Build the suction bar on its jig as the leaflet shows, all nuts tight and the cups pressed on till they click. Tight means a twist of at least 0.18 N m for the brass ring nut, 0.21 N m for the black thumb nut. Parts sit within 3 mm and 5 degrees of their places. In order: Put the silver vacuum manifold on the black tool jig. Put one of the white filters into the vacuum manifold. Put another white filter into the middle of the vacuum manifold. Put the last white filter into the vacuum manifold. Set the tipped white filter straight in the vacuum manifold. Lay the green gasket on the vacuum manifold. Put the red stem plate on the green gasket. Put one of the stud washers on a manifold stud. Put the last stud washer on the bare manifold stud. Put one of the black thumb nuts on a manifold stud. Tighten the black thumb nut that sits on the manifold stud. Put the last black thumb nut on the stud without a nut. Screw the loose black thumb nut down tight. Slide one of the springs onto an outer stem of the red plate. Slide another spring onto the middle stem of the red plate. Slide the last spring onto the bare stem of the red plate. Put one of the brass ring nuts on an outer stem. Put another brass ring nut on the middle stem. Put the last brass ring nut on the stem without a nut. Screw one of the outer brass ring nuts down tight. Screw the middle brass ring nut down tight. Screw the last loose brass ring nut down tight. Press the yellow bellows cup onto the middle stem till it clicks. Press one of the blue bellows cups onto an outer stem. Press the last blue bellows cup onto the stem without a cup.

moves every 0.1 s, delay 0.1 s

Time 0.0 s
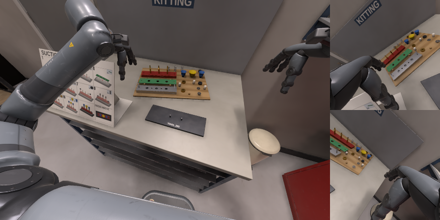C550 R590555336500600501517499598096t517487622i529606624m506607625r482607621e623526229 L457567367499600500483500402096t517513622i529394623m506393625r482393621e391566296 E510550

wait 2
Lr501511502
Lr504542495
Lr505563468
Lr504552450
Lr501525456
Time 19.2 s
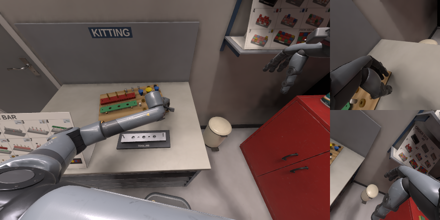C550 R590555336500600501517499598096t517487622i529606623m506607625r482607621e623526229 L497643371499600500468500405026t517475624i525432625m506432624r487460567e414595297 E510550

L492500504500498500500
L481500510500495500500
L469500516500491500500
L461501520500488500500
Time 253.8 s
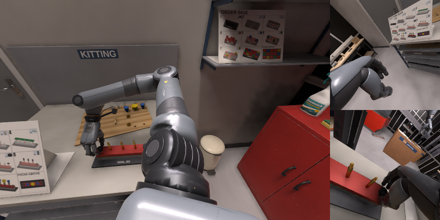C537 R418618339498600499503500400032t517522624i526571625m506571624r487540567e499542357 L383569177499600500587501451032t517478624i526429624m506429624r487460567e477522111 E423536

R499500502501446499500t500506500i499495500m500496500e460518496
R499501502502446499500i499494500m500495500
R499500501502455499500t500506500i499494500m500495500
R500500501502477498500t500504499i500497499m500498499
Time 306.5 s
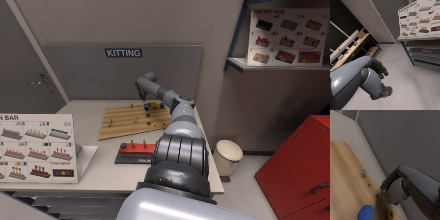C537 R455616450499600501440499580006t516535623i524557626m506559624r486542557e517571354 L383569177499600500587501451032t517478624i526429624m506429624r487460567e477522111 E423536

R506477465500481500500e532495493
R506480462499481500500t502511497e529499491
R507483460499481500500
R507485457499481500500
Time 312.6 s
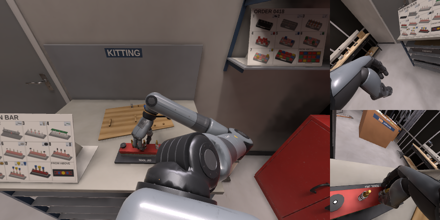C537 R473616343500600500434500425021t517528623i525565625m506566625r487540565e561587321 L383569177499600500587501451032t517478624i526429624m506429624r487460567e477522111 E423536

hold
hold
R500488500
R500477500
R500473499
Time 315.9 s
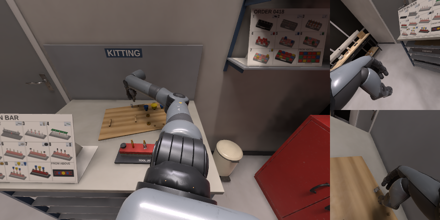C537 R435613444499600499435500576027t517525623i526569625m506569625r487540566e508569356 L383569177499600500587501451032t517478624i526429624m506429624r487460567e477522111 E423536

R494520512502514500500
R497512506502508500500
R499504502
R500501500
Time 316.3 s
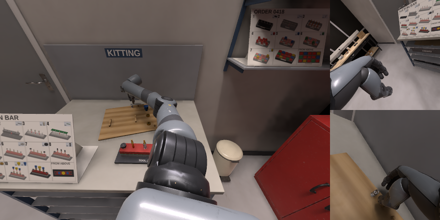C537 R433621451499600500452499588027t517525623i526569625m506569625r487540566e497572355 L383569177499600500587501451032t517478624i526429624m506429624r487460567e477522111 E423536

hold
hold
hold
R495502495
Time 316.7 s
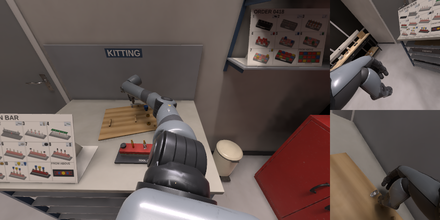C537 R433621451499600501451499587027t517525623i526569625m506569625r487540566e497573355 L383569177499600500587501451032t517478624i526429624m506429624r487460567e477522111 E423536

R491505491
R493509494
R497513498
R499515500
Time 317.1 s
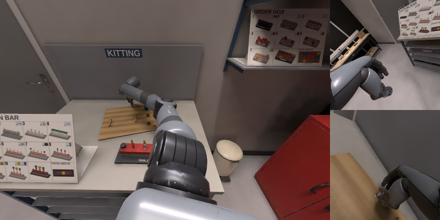C537 R430624448499600501451499587027t517525623i526569625m506569625r487540566e497574355 L383569177499600500587501451032t517478624i526429624m506429624r487460567e477522111 E423536

R500515500
R500509500
hold
hold
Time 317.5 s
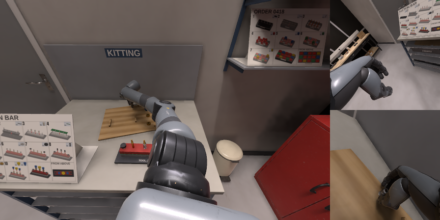C537 R430629448499600500451499587027t517525623i526569625m506569625r487540566e496576354 L383569177499600500587501451032t517478624i526429624m506429624r487460567e477522111 E423536

Rt500503500i500496500m500497500
Rt500505500i499494500m500494500
Ri499494500
Rt500504501i499494500m500494500
Rt500503501i499494500m500494500
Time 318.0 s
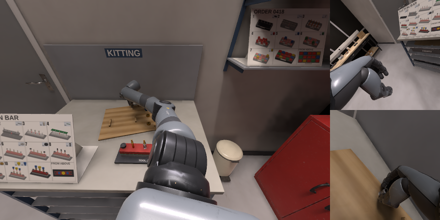C537 R430629448499600500451499587017t517529623i525564625m506564625r487540566e496576354 L383569177499600500587501451032t517478624i526429624m506429624r487460567e477522111 E423536

Rt500504500i499494500m500494500
Rt500506500i499493500m500494500
Rt500507499i499493499m500494499
Rt500503499i500497499m500498499
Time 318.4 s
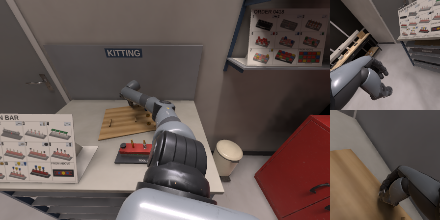C537 R430629448499600501451499587008t517533624i524557626m506557625r487540566e496576354 L383569177499600500587501451032t517478624i526429624m506429624r487460567e477522111 E423536

Rt500507497i500497498m500498498r500500499
Rt501511496i500496498m500496498r500500497
Rt501512496i500495498m500495498
Ri500494498r500500497
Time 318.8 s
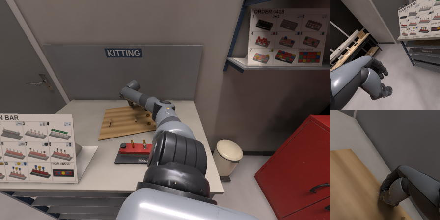C537 R430629448499600501451499587006t517534623i524557625m506557625r487540565e496576354 L383569177499600500587501451032t517478624i526429624m506429624r487460567e477522111 E423536

Rt501510497m500495497r500500497
Rr500500497
hold
Rm500495498r500500497
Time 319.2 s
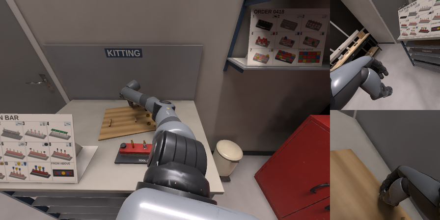C537 R430629448499600500451499587005t517534623i524557625m506557624r487540561e496576354 L383569177499600500587501451032t517478624i526429624m506429624r487460567e477522111 E423536

R500499500
R500496500
R500491500r500501498
R500487500
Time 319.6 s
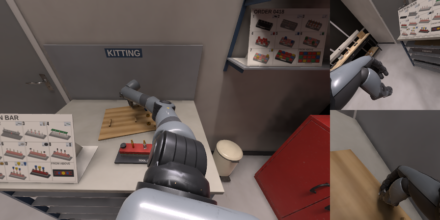C537 R430628448499600501451499587005t517534623i524557625m506557624r487540559e496576354 L383569177499600500587501451032t517478624i526429624m506429624r487460567e477522111 E423536

R501483499
R501480496499496500500r500502499
R503479491499491500500
R505475484500486500500e529486504
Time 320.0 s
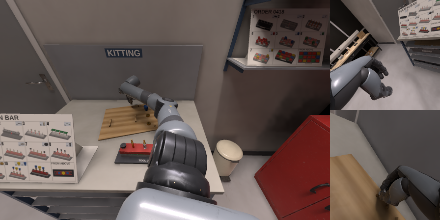C537 R430620447499600500448499585005t517534623i524557625m506557624r487542557e498573355 L383569177499600500587501451032t517478624i526429624m506429624r487460567e477522111 E423536

R508472476500483500500
R509472468500481500500
R509476463499481500500
R510479460499481500500
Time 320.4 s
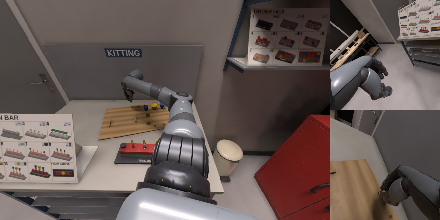C537 R433609436499600501428498569005t517534623i524557625m506557624r486543556e513567356 L383569177499600500587501451032t517478624i526429624m506429624r487460567e477522111 E423536

R511482458499481500500
R512484456499481499500
R513485453499481499500
R514487452499481500500
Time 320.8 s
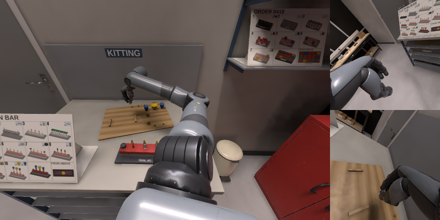C537 R438601417499600501411499546005t517534623i524557625m506557624r486543556e529566352 L383569177499600500587501451032t517478624i526429624m506429624r487460567e477522111 E423536

R514489451499481500500
R513490451498481500500
R513491451498481499500
R514493451499481499500
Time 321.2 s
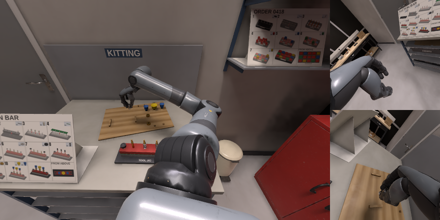C537 R444596396499600501402498520005t517534623i524557625m506557624r486543556e540572347 L383569177499600500587501451032t517478624i526429624m506429624r487460567e477522111 E423536

R513495451499481500500
R513496451499481500500
R513497452499481499500
R512498455499481499500e511504490
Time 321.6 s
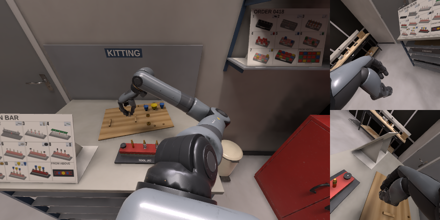C537 R450594375499600502400499492005t517534623i524557625m506557624r486543556e547577340 L383569177499600500587501451032t517478624i526429624m506429624r487460567e477522111 E423536

R511500457498481500500
R511502459498481500500
R510504462499481499500
R509506466499481499500
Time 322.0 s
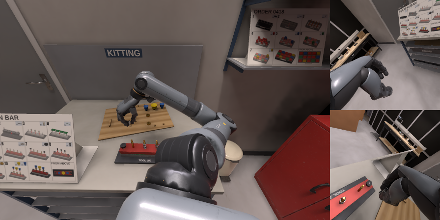C537 R455594356499600501407499464005t517534623i524557625m506557624r486543556e551580336 L383569177499600500587501451032t517478624i526429624m506429624r487460567e477522111 E423536

R508508471499482500500
R506509478499484500500
R503510486499486500500
R501507493499492500500
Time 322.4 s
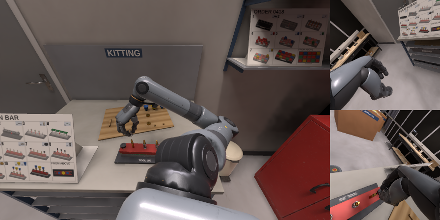C537 R458598345499600501419500441005t517534623i524557625m506557624r486543556e553582333 L383569177499600500587501451032t517478624i526429624m506429624r487460567e477522111 E423536

hold
hold
hold
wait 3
R500504500
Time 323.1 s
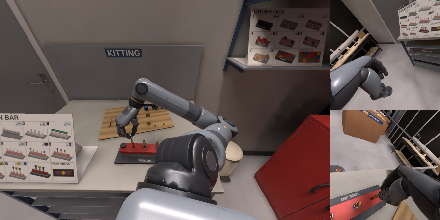C537 R458599344499600500422499438005t517534623i524557625m506557624r486543556e552583333 L383569177499600500587501451032t517478624i526429624m506429624r487460567e477522111 E423536

R500508499
R500508499
R500505500
R500504500
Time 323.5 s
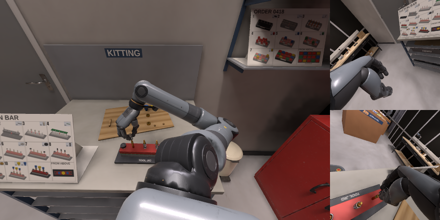C537 R458601343499600500422500438005t517534623i524557625m506557624r486543556e553583332 L383569177499600500587501451032t517478624i526429624m506429624r487460567e477522111 E423536

R500505500
hold
hold
hold
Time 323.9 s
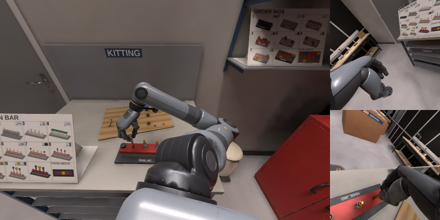C537 R458603343499600500422499438005t517534623i524557625m506557624r486543556e553584332 L383569177499600500587501451032t517478624i526429624m506429624r487460567e477522111 E423536

R501508500
R500516500
R500519500e504500496
R500519500
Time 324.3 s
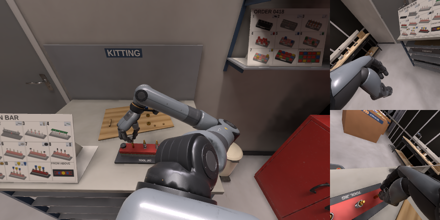C537 R458606344499600500422500438005t517534623i524557625m506557624r486543556e554585331 L383569177499600500587501451032t517478624i526429624m506429624r487460567e477522111 E423536

R500519500
R500517500
R500512499
R500507499t501507498i500495498m500496498
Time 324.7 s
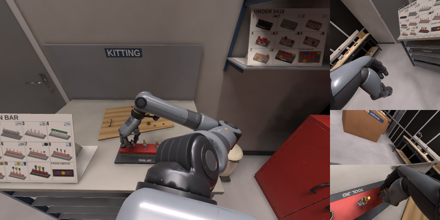C537 R458615344499600500422500438005t517534623i524556625m506557624r486543556e555585329 L383569177499600500587501451032t517478624i526429624m506429624r487460567e477522111 E423536

Rt500502499i500498499m500499499
Rt500499500i500501500m500501500
Ri500502500m500502500
Rt500499500i500503500m500502500
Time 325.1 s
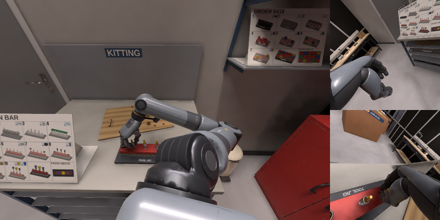C537 R458616344499600500422500438008t517532623i524556625m506557624r486543556e555585329 L383569177499600500587501451032t517478624i526429624m506429624r487460567e477522111 E423536

Rt500498500i500503500m500503500
Rt500495500i501507500m500507500r500499502
Rt500495500i501507500m500507500r500499505
Rt500498500r500497506
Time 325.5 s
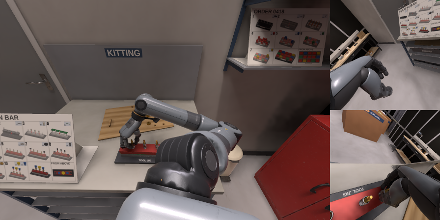C537 R458616344499600500422500438017t517529624i525562624m506563624r487542557e555585329 L383569177499600500587501451032t517478624i526429624m506429624r487460567e477522111 E423536

Rr500498506
Rr500499505
Rr500500504
hold
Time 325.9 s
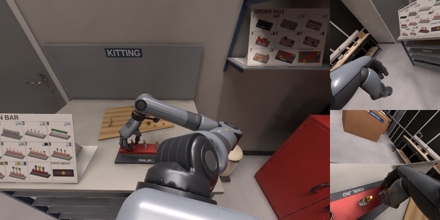C537 R458616344499600500422500438021t517528624i525566625m506566624r487540564e555585329 L383569177499600500587501451032t517478624i526429624m506429624r487460567e477522111 E423536

hold
R500495500
R501490500
R501492500
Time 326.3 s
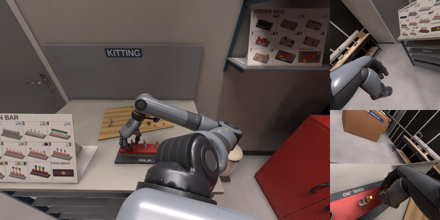C537 R458616344499600500422500438021t517528624i525566625m506566624r487540566e555585329 L383569177499600500587501451032t517478624i526429624m506429624r487460567e477522111 E423536

R500497500
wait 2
Rt500499501i500502501m500499500
Rt500491502i501511503m500493496
Rt500476502i503525502m500482478
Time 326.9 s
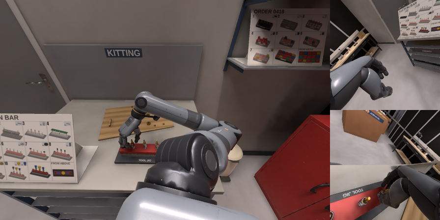C537 R458614344499600500422500438022t517528624i525566625m506566624r487540566e555585329 L383569177499600500587501451032t517478624i526429624m506429624r487460567e477522111 E423536

Rt500466499i503533499m500480463
Rt500469496i503528496m500486462
hold
Rm500498489
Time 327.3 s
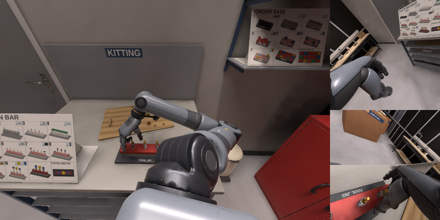C537 R458614344500600500422500438064t517492623i529602625m506544585r487540566e555585329 L383569177499600500587501451032t517478624i526429624m506429624r487460567e477522111 E423536

Rm500499494
Ri500503499m500500495
hold
hold
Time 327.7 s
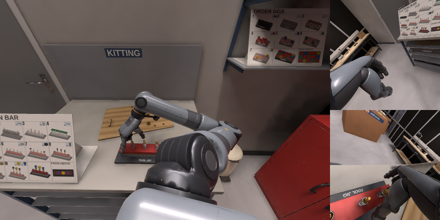C537 R458613344499600500422500438068t517488622i529603624m506543576r487540566e555585329 L383569177499600500587501451032t517478624i526429624m506429624r487460567e477522111 E423536

hold
hold
hold
hold
R500490500
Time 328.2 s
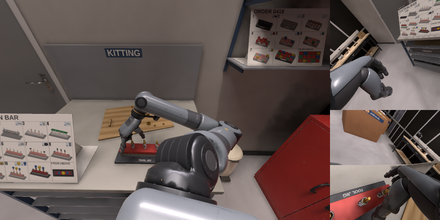C537 R458614344499600500422500438070t517488622i529605624m506543575r487540566e555585329 L383569177499600500587501451032t517478624i526429624m506429624r487460567e477522111 E423536

R500482502t500509502i500497501
R502487509500501500500t500515502i499492501
R503497519500502500500t500517498i499488501
R505504531500504500500t500513493i499490500
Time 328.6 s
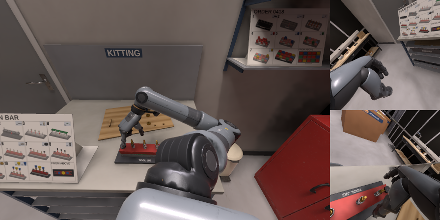C537 R458609346499600500421500439056t517498624i528598626m506543575r487540566e554584330 L383569177499600500587501451032t517478624i526429624m506429624r487460567e477522112 E423536

R508508541500507500500t500511487i499494499
R509512546500508500500t501511487i500493493e497498504
R509514547500508500500t500510491i499490488e495497506
R509515548501509500500t500504496i499489485
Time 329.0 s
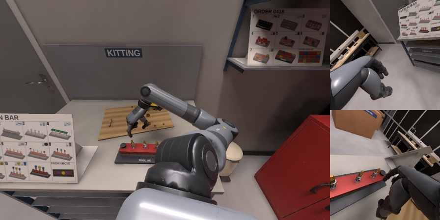C537 R462613364499600500415499447033t517514610i527586622m506543575r487540566e553584332 L383569177499600500587501451032t517478624i526429624m506429624r487460567e477522111 E423536

R509515548501509500500t500503498i500490489
R509515547501509500500t500505499i500500502
R509516547501509499500t501512497i500493502m500500497r500500498
R508517545501508499500t500500501i500499498m500501500r500500501
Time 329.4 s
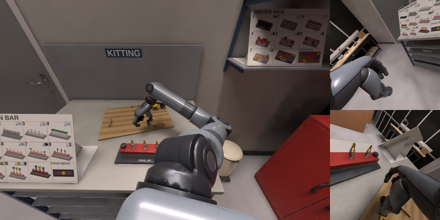C537 R466619385499600500409499459023t517520607i527577613m506543575r487540566e549585335 L383569177499600500587501451032t517478624i526429624m506429624r487460567e477522111 E423536

R507517541501506500500t500497501i500500495m500500501r500500501
R506515533501505500500i500503497r500500501
R504511522501503500500t500497500i500499499
R502505510501502500500
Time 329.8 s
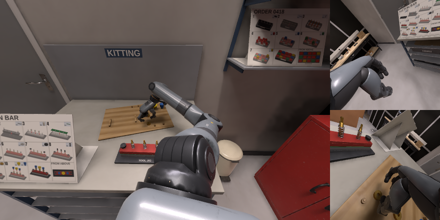C537 R469627402499600500406499467023t517520608i527575609m506544575r487540567e541584341 L383569177499600500587501451032t517478624i526429624m506429624r487460567e477522111 E423536

Ri500498500
R500500500
R500500500
hold
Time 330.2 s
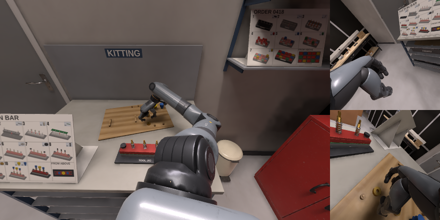C537 R469627403499600500405499468023t517519608i526574609m506544575r487540567e540585341 L383569177499600500587501451032t517478624i526429624m506429624r487460567e477522111 E423536

hold
R501507496e504500498
R501514492
R501515494
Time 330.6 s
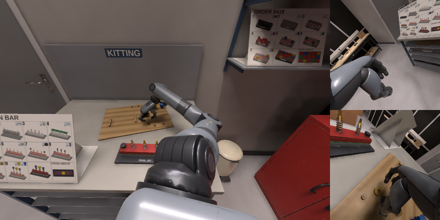C537 R469629402499600500405500468023t517519608i526574609m506544575r487540567e541584341 L383569177499600500587501451032t517478624i526429624m506429624r487460567e477522111 E423536

R500513498
R500512500
R500511501
R500506500
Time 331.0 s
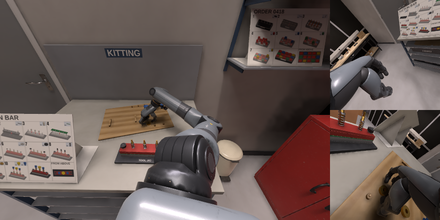C537 R469635401499600500405499468023t517519608i526574609m506544575r487540567e542586339 L383569177499600500587501451032t517478624i526429624m506429624r487460567e477522111 E423536

hold
Rt500503500i500497500
Rt500505500i500495500
hold
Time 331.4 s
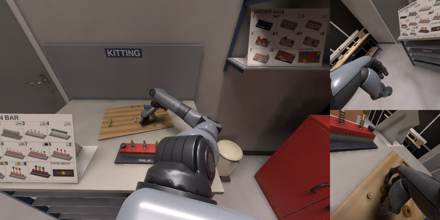C537 R469636401499600500405499468019t517521608i526571609m506544575r487540567e541587339 L383569177499600500587501451032t517478624i526429624m506429624r487460567e477522111 E423536

Rt500503500i500495500
R500500500t500502500i500495500
Rt500502500i500495500
Rt500502500i500495500
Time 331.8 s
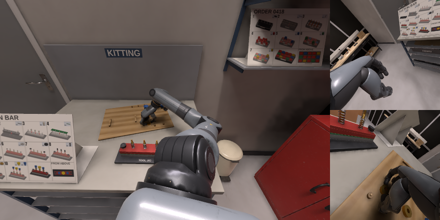C537 R469636401499600500405499468013t517524608i526566609m506544575r487540567e541587339 L383569177499600500587501451032t517478624i526429624m506429624r487460567e477522111 E423536

Rt500499500i500499500
Rt500501499i500498499m500500498r500500499
Rt501504498i500497498m500500497r500500497
hold
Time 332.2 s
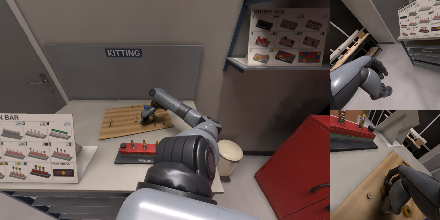C537 R469636401499600500405499468012t517524608i525564609m506544574r487540566e541587339 L383569177499600500587501451032t517478624i526429624m506429624r487460567e477522111 E423536

Rt500505499i499495498m500500497r500500497
Rm500500497r500500497
R500500500t500503499m500500497r500500497
Rm500500497r500500497
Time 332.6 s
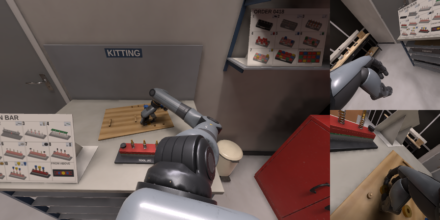C537 R469636401499600500405499468010t517527607i525564609m506544570r487540562e541587339 L383569177499600500587501451032t517478624i526429624m506429624r487460567e477522111 E423536

R500499500
R500496500t501503499m500500497r500501497
R500493500
R500490500m500500497r500501498
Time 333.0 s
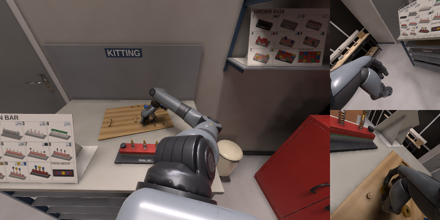C537 R469635401499600500405499468010t517527608i525564609m506544567r487541559e541587339 L383569177499600500587501451032t517478624i526429624m506429624r487460567e477522111 E423536

R501489499
R502485495500498500500m500501498r500501499
R503480488500496500500
R506473478500494500500
